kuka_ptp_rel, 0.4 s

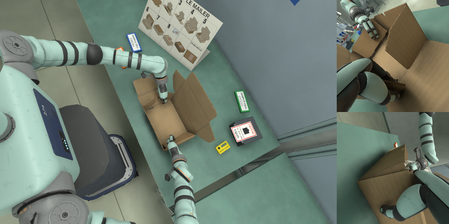R joints 59 56 -102 92 25 17 1, 434 -151 36, 42 25 -87, -5 97 25, 26, tips 13 23 104, 20 63 106, 3 60 101. L joints 41 22 -39 60 101 -79 -57, 487 91 19, 8 -2 -100, 12 99 -1, 0, tips 6 -32 103, 17 -39 104, 4 -44 105. Torso joints 391. Base. Camera 231 -233 971, 25 24 -94, 89 -44 12

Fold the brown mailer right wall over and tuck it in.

R: PTP_REL {A1 1.29, A2 1.12, A3 -0.72, A4 1.17, A5 -0.03, A6 0.11, A7 0.80}
R: GRIP(11.0)
L: PTP_REL {A1 0.41, A2 -2.91, A3 -0.75, A4 -3.61, A5 -3.79, A6 4.05, A7 -0.15}
